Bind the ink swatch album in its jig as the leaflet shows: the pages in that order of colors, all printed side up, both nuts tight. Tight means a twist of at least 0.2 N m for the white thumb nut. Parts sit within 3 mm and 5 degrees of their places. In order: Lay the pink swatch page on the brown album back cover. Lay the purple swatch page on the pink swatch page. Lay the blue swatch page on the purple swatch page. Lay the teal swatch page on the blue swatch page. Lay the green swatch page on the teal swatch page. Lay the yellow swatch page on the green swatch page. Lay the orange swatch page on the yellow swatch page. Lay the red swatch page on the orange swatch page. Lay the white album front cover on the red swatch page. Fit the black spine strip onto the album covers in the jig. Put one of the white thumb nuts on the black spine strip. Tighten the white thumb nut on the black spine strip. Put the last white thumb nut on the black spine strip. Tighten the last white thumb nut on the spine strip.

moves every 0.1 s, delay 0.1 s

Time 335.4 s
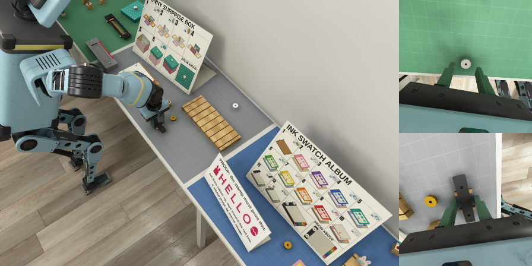C558 R451792444500600500420500440038e412683406 L304785628500600500547500412046e229736613

R500500500500500500494
R500500500500500500494
R500500500500500500494
R500500500500500500494
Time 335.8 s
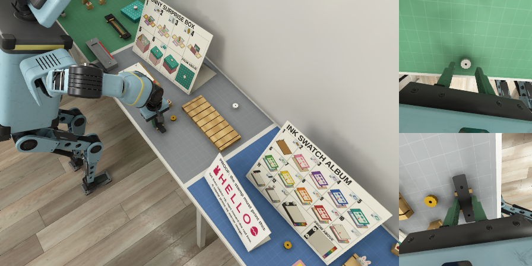C558 R451792444500600500420500440026e412683406 L304785628500600500547500412046e229736613

R500500500500500500494
hold
R500500500500500500494
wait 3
R500496500
R500491500
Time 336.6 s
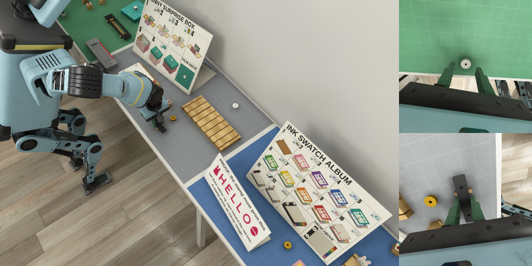C558 R451792444500600500420500440023e412683406 L304785628500600500547500412046e229736613

R499482502
R497475506
R494473515500496500500
R491476522500491500500
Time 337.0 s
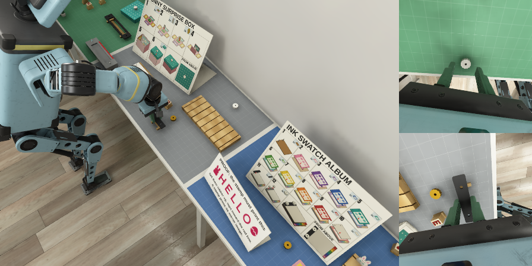C558 R450784445500600500421500439023e408679406 L304785628500600500547500412046e229736613

R490483523500486500500
R490491521500483500500
R491495520500481501500
R492497519500482501500
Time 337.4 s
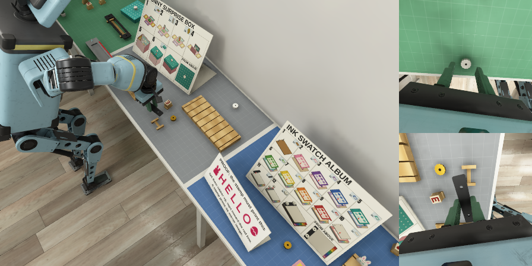C558 R446778455500600500436500423023e406676407 L304785628500600500547500412046e229736613

R492498519501482500500
R491498519501481500500
R491498519500481500500
R491499520500482500500
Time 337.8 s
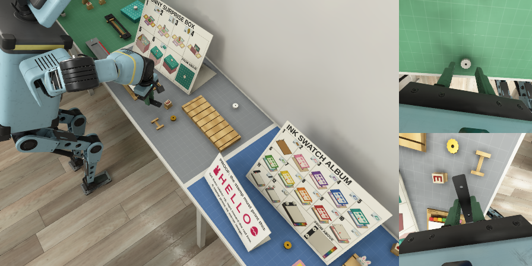C558 R442776463500600500459500409023e409677409 L304785628500600500547500412046e229736613

R491500521500482500500
R491500521501482500500
R491500521501482500500
R490500522500482500500
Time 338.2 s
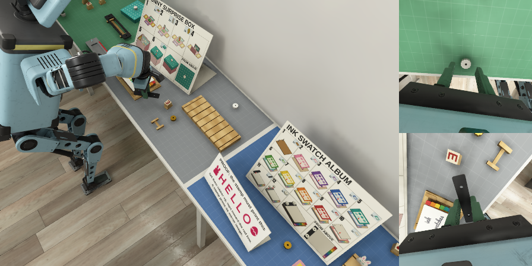C558 R438776472500600500485500401023e412678413 L304785628500600500547500412046e229736613

R489501523500481500500
R488501524500481501500e513508510
R488501524501482501500e515512508
R488502524501482500500e514509513
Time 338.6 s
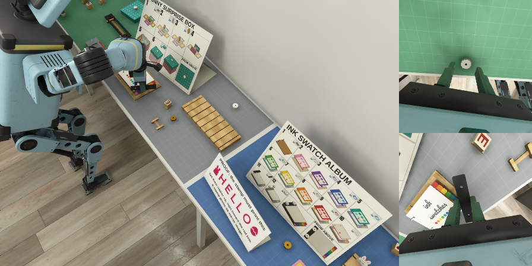C558 R433777482499600499513499401023e417679419 L304785628500600500547500412046e229736613

R487502526500482500500e515509516
R486502529500482500500e515509521
R485503532501482500500e516509524
R484504534501482500500e517513527
